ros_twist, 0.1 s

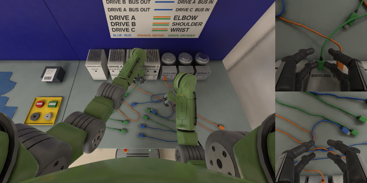R 391 -211 945, 2 0 -100, 0 100 0, 28, tips 18 -22 146, 18 22 146, -18 23 147, -18 -23 147. L 593 -1 894, 0 1 -100, 0 100 1, 33, tips 18 24 147, 18 -24 147, -18 -13 145, -18 13 145. Base. Head 0 62. Camera 94 -1 1648, 47 0 -88, 0 -100 0

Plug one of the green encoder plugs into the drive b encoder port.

right_twist: {linear: {x: 0.004, y: 0.000, z: -0.002}, angular: {x: 0.00, y: 0.00, z: 0.00}}
right_gripper: {position: 0.028}
right_thumb: {thumb_x: 0.000, thumb_y: 0.000, thumb_z: 0.000}
right_index: {index_x: 0.000, index_y: 0.000, index_z: 0.000}
right_middle: {middle_x: 0.000, middle_y: 0.000, middle_z: 0.000}
right_ring: {ring_x: 0.000, ring_y: 0.000, ring_z: 0.000}
left_twist: {linear: {x: 0.024, y: 0.000, z: -0.006}, angular: {x: 0.00, y: 0.00, z: 0.00}}
left_gripper: {position: 0.032}
left_thumb: {thumb_x: 0.000, thumb_y: 0.000, thumb_z: 0.000}
left_index: {index_x: 0.000, index_y: 0.000, index_z: 0.000}
left_middle: {middle_x: 0.000, middle_y: 0.000, middle_z: 0.000}
left_ring: {ring_x: 0.000, ring_y: 0.000, ring_z: 0.000}
cmd_vel: {linear: {x: 0.000, y: 0.000}, angular: {z: 0.00}}
head: {pan: 0.00, tilt: 0.00}
